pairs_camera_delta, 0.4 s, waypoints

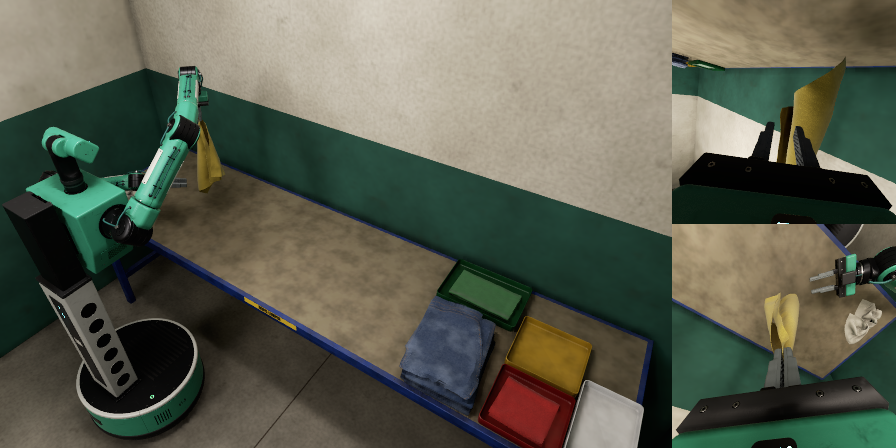R -612 -473 2073, -2 68 73, -98 12 -14, 2. L -721 -196 2206, 94 0 33, -27 -60 75, 29. Base. Camera 1470, 0 -78 -63

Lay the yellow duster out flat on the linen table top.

R: position x=+0 y=+0 z=+0 rotation rx=+0.0 ry=-0.1 rz=+0.0 grip=-1 | L: position x=+12 y=-1 z=+1 rotation rx=+0.1 ry=-1.4 rz=-1.3 grip=-3 | base forward=+0 left=+0 turn_left=+0.0
